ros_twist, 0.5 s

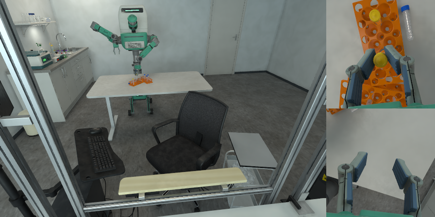R 449 -231 1135, 31 6 -95, 17 -98 -1, 44. L 615 12 875, 28 -25 -93, -69 -72 -1, 15. Base. Camera 2922 169 1607, -87 8 -49, 10 100 -2

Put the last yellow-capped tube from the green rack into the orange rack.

right_twist: {linear: {x: 0.000, y: 0.000, z: 0.000}, angular: {x: 0.00, y: 0.00, z: 0.00}}
right_gripper: {position: 0.044}
left_twist: {linear: {x: -0.001, y: 0.001, z: -0.074}, angular: {x: 0.00, y: 0.00, z: 0.00}}
left_gripper: {position: 0.000}
cmd_vel: {linear: {x: 0.000, y: 0.000}, angular: {z: 0.000}}
